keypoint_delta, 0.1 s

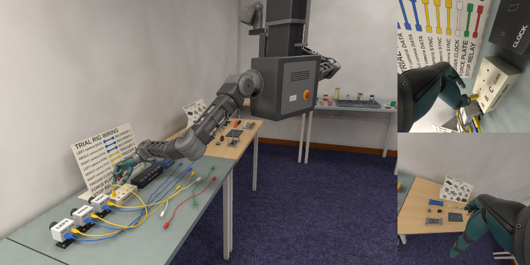R 431 129 1688, 0 100 0, -60 0 80, 96, tips 15 -12 123, 21 106 124, 4 106 125, -13 107 122. L -419 586 1064, -30 65 -70, 90 -6 -44, 15, tips 15 -26 124, 15 -68 125, 7 -44 68, -10 -41 62. Base. Camera 681, -1 30 95, 100 4 0

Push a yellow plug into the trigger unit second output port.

R500501499 L522470513506522521513520516i500501500m500500503r500501504 B500500500
